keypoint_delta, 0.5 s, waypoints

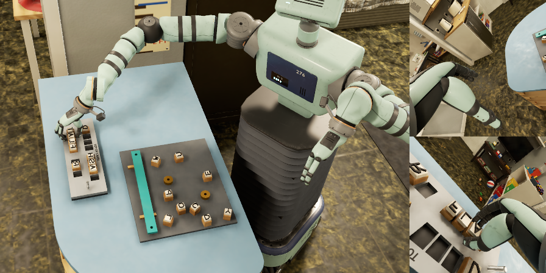R -350 1273 1192, 0 100 0, -95 0 -33, 30, tips 13 18 105, 18 60 105, 4 61 105. L 352 972 842, 0 100 0, 63 0 78, 81, tips 13 10 103, 18 -89 104, 3 -90 105. Base. Camera 1308, 5 72 69, 100 -8 0

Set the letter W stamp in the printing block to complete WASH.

R502462500504500502496500499t500500500i500501500m500500500 L500500500 B500500500
